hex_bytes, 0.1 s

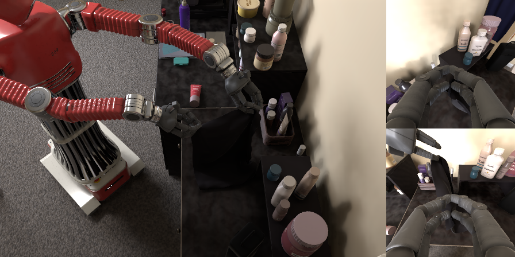R 2 993 679, 85 53 5, 6 0 -100, 0, tips 18 -4 147, 18 5 147, -18 9 145, -18 -8 146. L 222 968 745, 61 54 -58, -69 0 -72, 0, tips 19 3 148, 18 -6 149, -18 -9 147, -18 9 147. Camera 1300, 0 83 56, 100 0 0

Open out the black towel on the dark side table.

800800800800800800FFF800800800800800800800800800800800800800800800800800800FFF800800800800800800800800800800800800
